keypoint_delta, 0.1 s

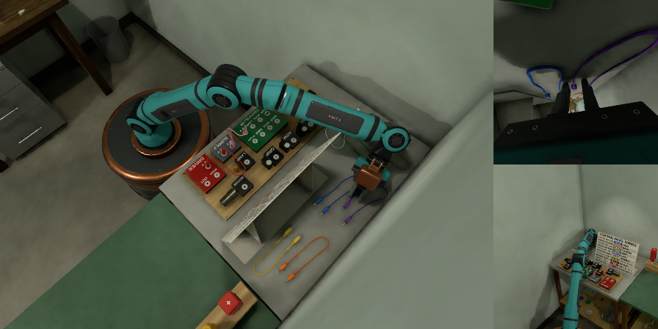R 301 1013 354, -43 67 -61, 82 0 -58, 22. Camera 1019, -6 90 43, 100 7 0

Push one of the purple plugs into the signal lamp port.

R491500488498500502497500501
